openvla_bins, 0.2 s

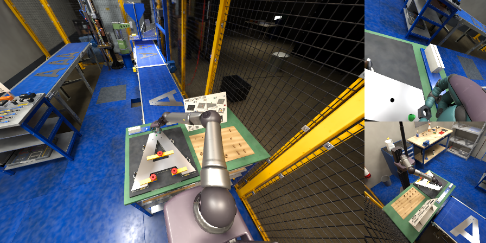R -217 93 1021, 0 69 72, -93 -26 25, 8, tips 18 31 106, 18 63 107, 6 45 63, -10 43 56, -22 41 51. Base. Camera 896, 0 -69 -72

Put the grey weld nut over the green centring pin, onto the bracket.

128 132 132 128 128 128 0 128 128 128 128 128 128 128 128 128 128 128 128 128 128 128 128 128 128
